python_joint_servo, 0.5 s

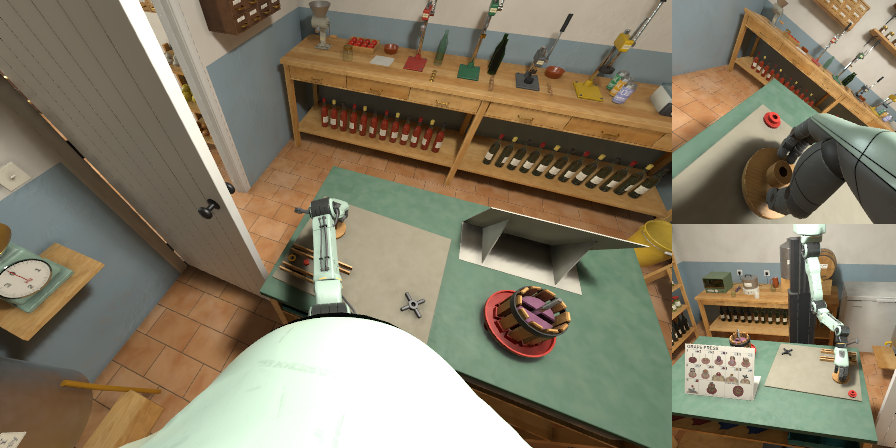R joints -6 22 74 -17 -64 29, 732 30 49, 0 0 -100, 94 -35 0, 50, tips 19 22 148, 30 90 150, 8 91 150, -14 48 79. Torso joints 794. Base. Camera 104 2 895, 59 2 -80, 3 -100 0
arm.servo_j([-0.104, 0.391, 1.295, -0.303, -1.115, 0.514])
arm.gripper.move(0.050)
arm.move_thumb(0.019, 0.022, 0.148)
arm.move_index(0.030, 0.090, 0.150)
arm.move_middle(0.008, 0.091, 0.150)
arm.move_ring(-0.014, 0.048, 0.079)
torso.move(0.794)
base.move(0.000, 0.000, 0.000)

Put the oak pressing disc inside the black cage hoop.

arm.servo_j([-0.103, 0.390, 1.296, -0.303, -1.114, 0.515])
arm.gripper.move(0.037)
arm.move_thumb(0.020, 0.028, 0.148)
arm.move_index(0.030, 0.084, 0.150)
arm.move_middle(0.008, 0.084, 0.150)
arm.move_ring(-0.014, 0.048, 0.080)
